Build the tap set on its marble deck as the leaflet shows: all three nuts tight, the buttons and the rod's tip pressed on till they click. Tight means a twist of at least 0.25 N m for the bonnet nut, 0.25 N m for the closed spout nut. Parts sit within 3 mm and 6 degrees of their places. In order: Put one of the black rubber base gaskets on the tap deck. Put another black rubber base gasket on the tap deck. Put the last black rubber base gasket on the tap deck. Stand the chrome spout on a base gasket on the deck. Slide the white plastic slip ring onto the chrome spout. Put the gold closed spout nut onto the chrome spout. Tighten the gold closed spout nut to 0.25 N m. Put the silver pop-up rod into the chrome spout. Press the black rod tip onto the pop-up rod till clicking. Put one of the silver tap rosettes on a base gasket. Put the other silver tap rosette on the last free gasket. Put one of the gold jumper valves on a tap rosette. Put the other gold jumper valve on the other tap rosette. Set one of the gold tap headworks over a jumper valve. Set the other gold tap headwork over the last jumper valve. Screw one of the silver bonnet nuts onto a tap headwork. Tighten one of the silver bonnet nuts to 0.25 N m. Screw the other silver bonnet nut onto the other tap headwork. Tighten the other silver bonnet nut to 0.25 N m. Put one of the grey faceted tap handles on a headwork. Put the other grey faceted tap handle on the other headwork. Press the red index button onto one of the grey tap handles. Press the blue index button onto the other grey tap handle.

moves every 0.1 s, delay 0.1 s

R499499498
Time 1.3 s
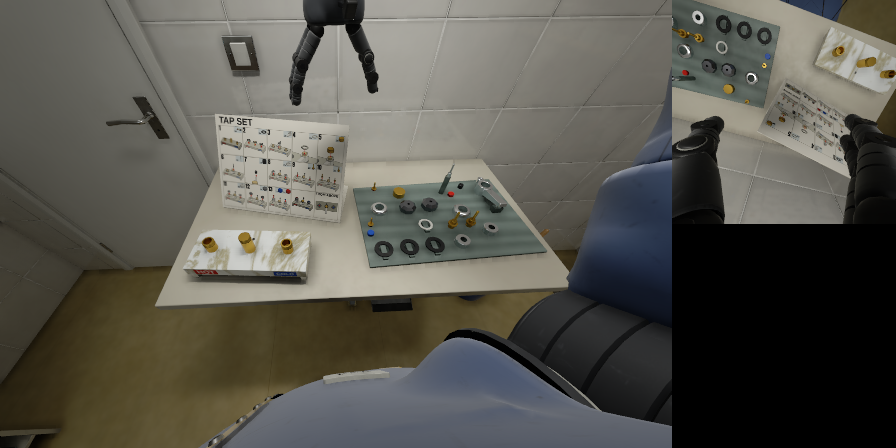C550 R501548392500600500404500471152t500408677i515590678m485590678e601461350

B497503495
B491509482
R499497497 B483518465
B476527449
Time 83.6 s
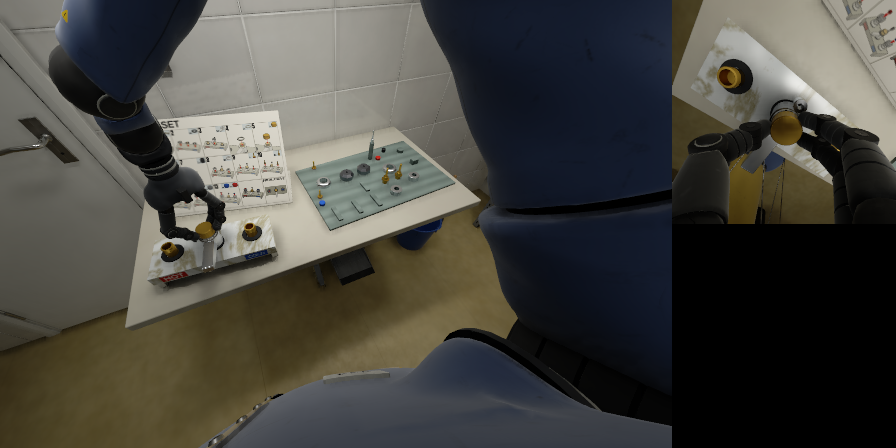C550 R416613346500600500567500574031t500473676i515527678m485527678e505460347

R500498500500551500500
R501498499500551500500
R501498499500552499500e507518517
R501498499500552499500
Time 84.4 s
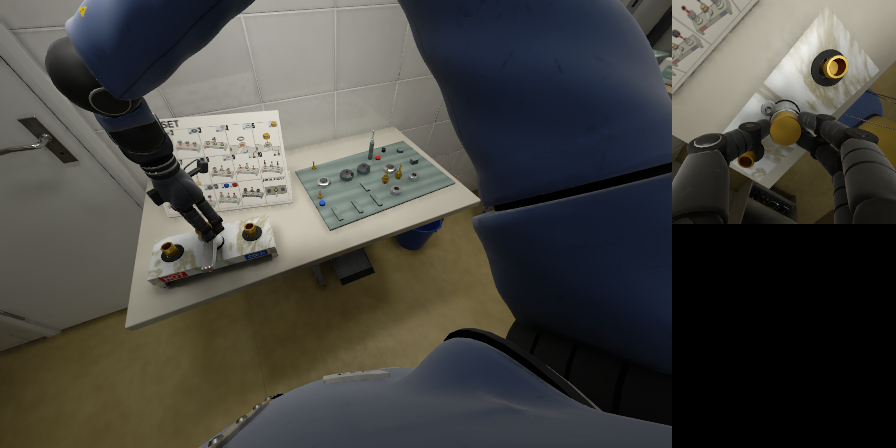C550 R416614346500600500579500439031t500473676i515527678m485527678e511474361

R501497499500552499500
R502497498500552499500e505518513
R502498498500551500500
R501498498500551500500e504517511
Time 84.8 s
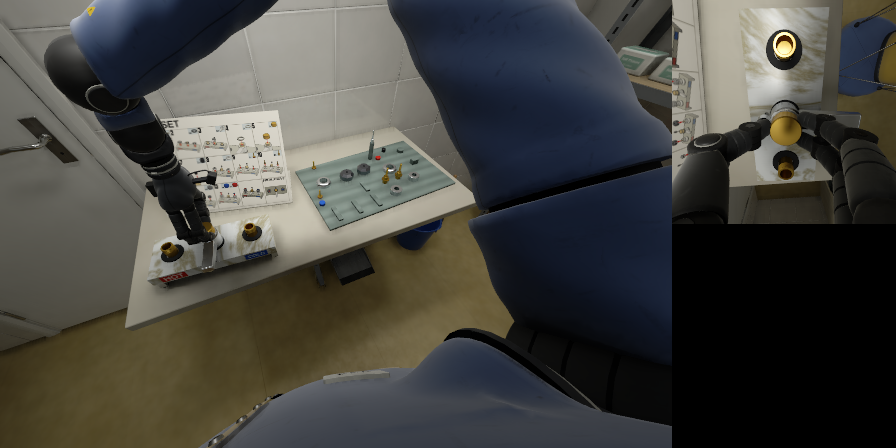C550 R416614346500600500516500401031t500473676i515526678m485527678e513482367

R501497498499552500500
R501497497499552499500e503517510
R501497497499551499500
R501497497500551499500e501515508
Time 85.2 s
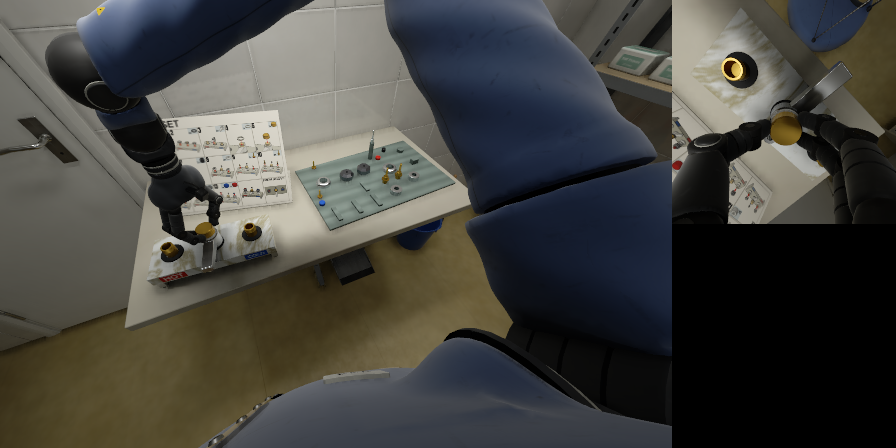C550 R417614346500600500445500417031t500473676i515526678m485527678e515489371

R500497497500551500500
R500497497500552500500e501516508
R500497497500551499500
R499497497500551499500e500516507
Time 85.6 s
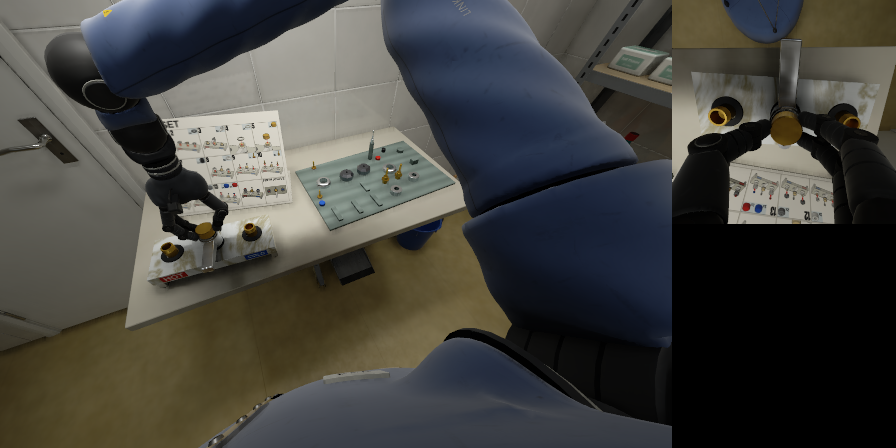C550 R417614346500600500403500476031t500473676i515527678m485527678e516496375

R499497497500552500500e502516507
R499497498500551500500
R499497498499546500500e499512504
R499497498500529500500
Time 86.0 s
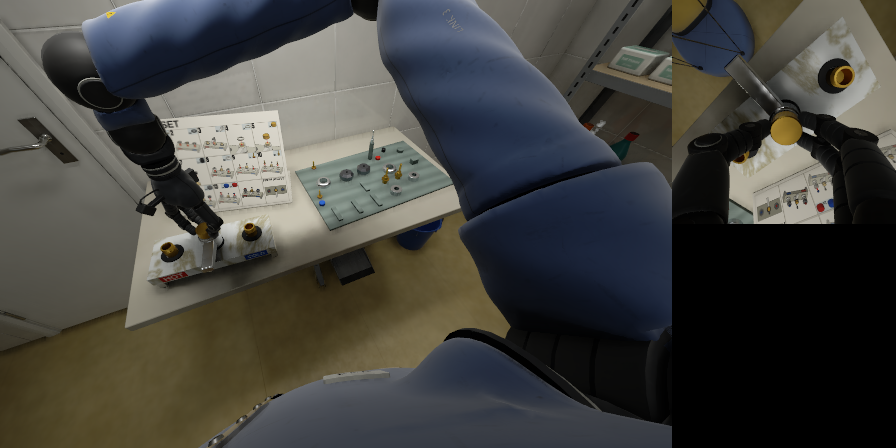C550 R417614346500600500412500547031t500473676i515527678m485527678e516502378

R500497499500511500500
R500497499
hold
Rt500516495i500489497m500487496
R499497499500501500500t500505499i500496499m500496499e499495498
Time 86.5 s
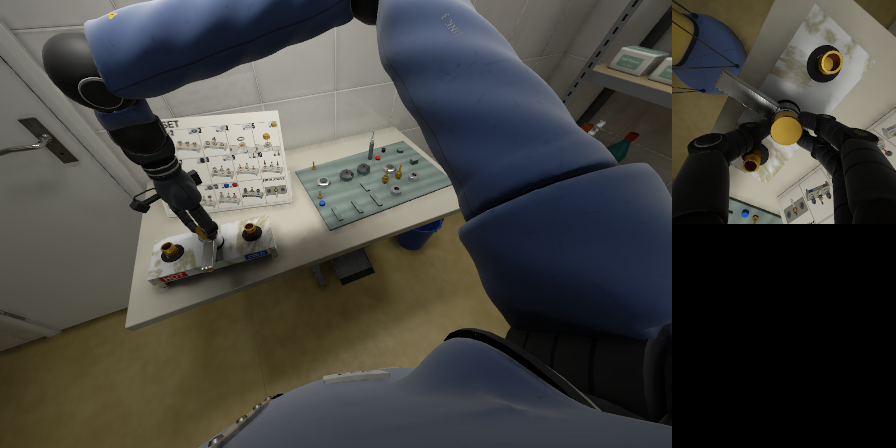C550 R417614346500600500421500562031t500473676i515527678m485527678e516504378

R499497499500499500500t500499500i500501500m500501500e499486494
R500497499500484500500t500498500i500502500m500502500e498478490
R500498499500467500500t500497500i500503500m500503500
R500499499500456500500t500496500i500504500m500504500e499484493
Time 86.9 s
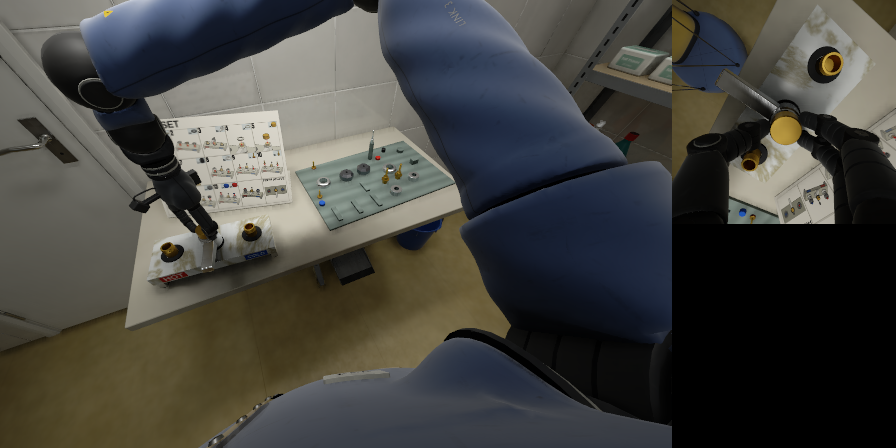C550 R417613346500600500417500555035t500471677i515529678m485529679e516498376

R500500500500452500500
R500499500501449500500i500502500
R500499499500448500500e499485492
R499499499500449500500t500499500
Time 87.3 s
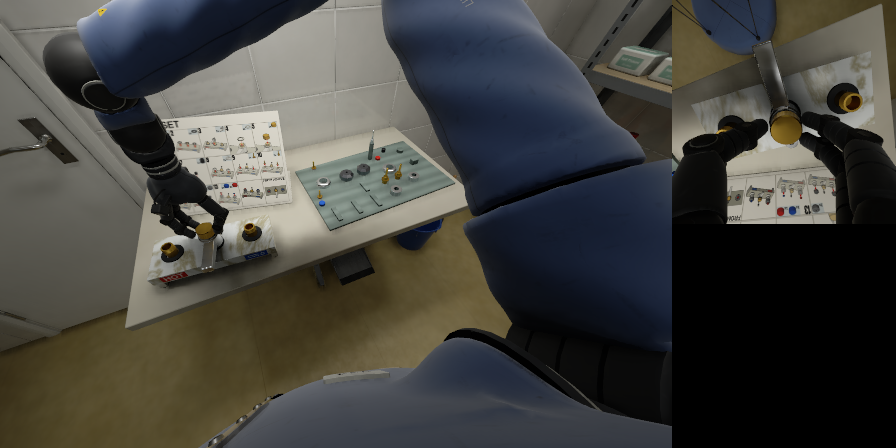C550 R417614346500600500400500491042t500467677i515532678m485532679e515492373

R498498500500451501500
R499499499500453501500e500496498
R499499500500453500500
R499499500501451500500
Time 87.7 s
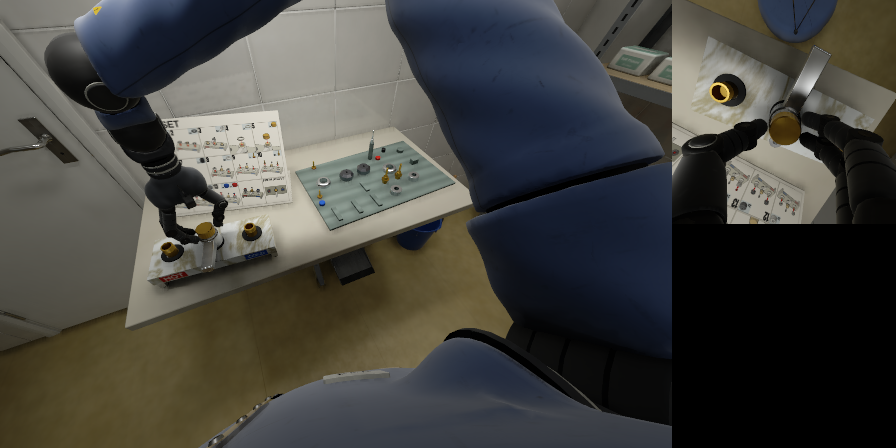C550 R417613346500600500430500428043t500466677i515532678m485533679e515486370

R498499499501450501500e496485490
R499499498500448501500
R499499499500449500500
R498499499500449500500e494485488
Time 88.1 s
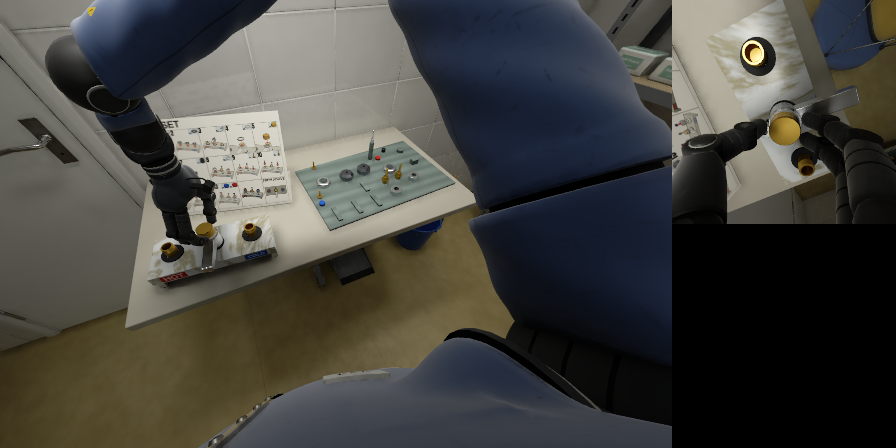C550 R417614346500600500496500400043t500466677i515532678m485533679e513480366

R498499499501449500500
R499499498501448501500e494483486
R499499498500448501500
R499499498500449500500e494485486
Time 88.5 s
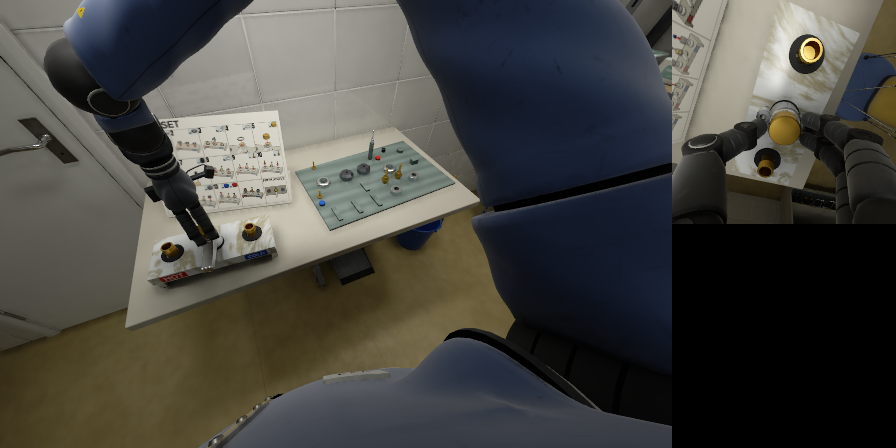C550 R416614346500600500565500424043t500466677i515532678m485533679e510473360

R499499498500449500500
R499499498500449501500e493484484
R499498498500448501500
R500499498500448500500
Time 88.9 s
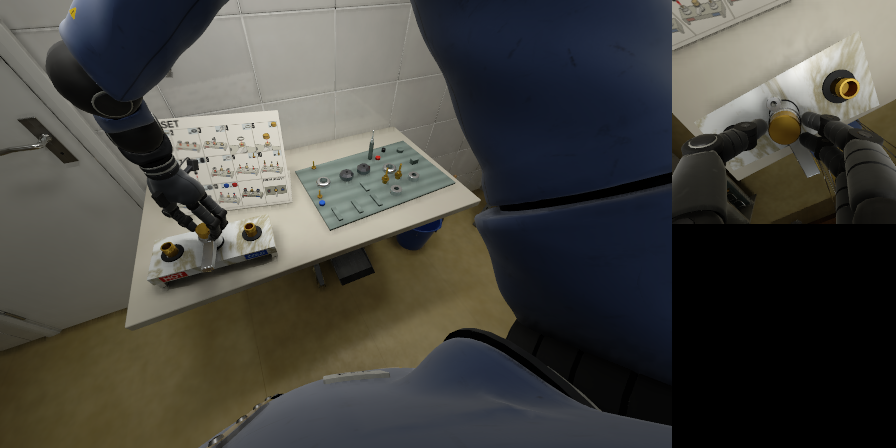C550 R416614346500600500599500488043t500466677i515532678m485533679e508466354

R500500498500449500500
R499499498500448501500e492486482
R500499498500447501500
R501498498500446500500
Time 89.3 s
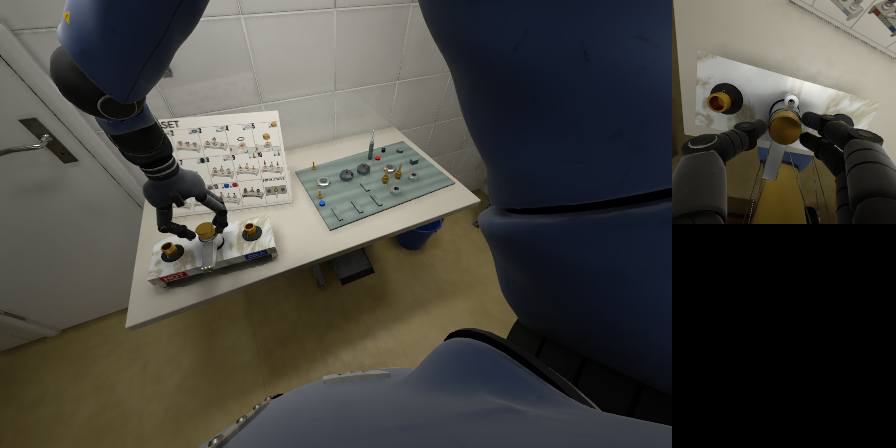C550 R416614346500600500581500559043t500466677i515532678m485533679e504460346

R501499498500447500500e490487481
R500499499500446501500t500504500i500497500m500495500
R500499499500446501500t500506500i500495500m500494500
R500499499500448500500i500495500m500494500e488489479
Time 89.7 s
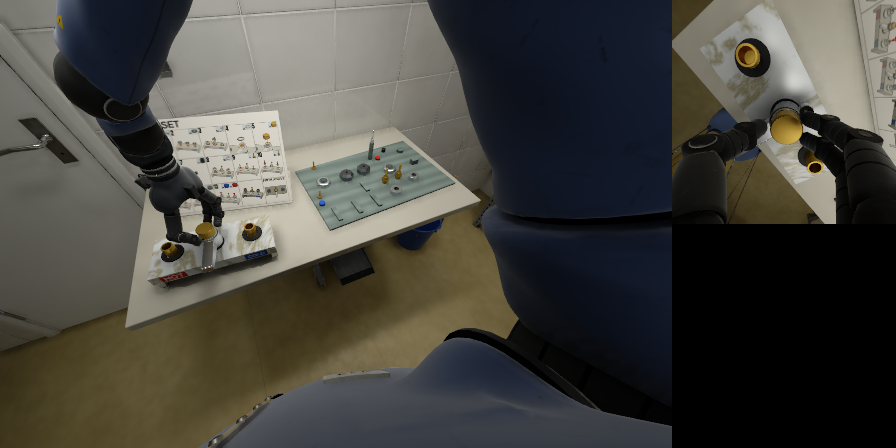C550 R416613346500600500515500599043t500467677i515532678m485532679e500453337

R500499499500464500500t500506500i500495500m500494500
R500499498500484500500t500501500i500499500m500498500
Rt500507498i500494499m500493498
Rt500514494i500488496m500487495
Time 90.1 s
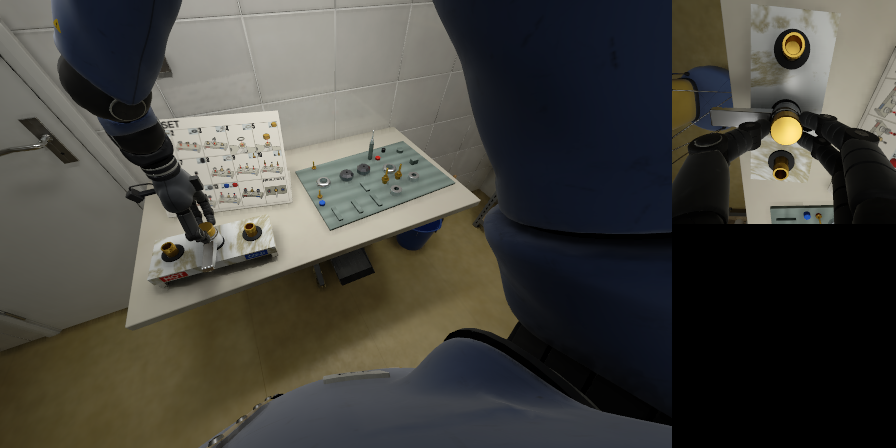C549 R417613346500600500464500593034t500472677i515529679m485528679e497450331

R499499498500502500500t500521491i500483494m500482493
R499499498500518500500t500520492m500483494
R499498499500539500500t500520493i500484495m500483495e508510518
R499498499500552500500
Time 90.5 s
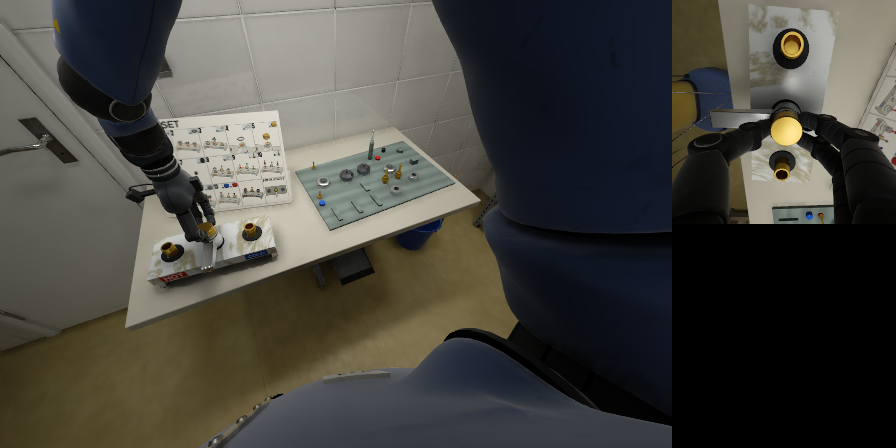C550 R417614346500600500472500596031t500474676i515528678m485527678e497450332

R499498499500554500500
R499498500500554500500e510516524
R499498500500555500500
R499498500500554500500
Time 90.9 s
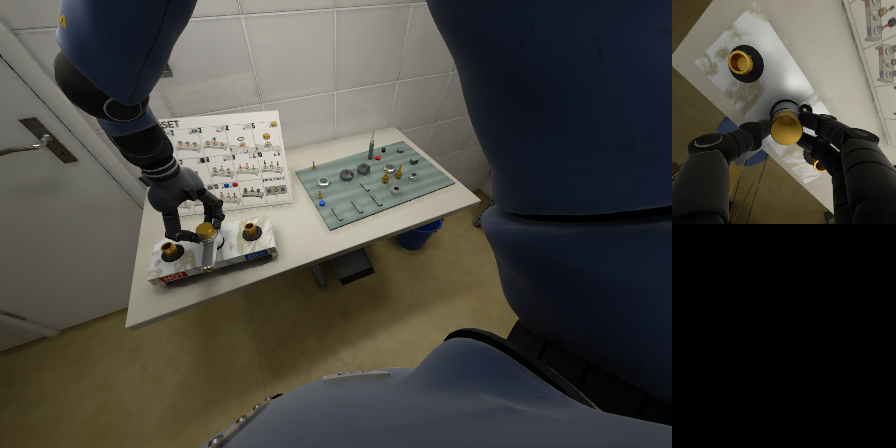C550 R416614346500600500546500589031t500473676i515528678m485526678e502456341

R500498500500554499500e509517521
R500498500500554499500
R500498500500552499500e507516518
R501498500500552500500
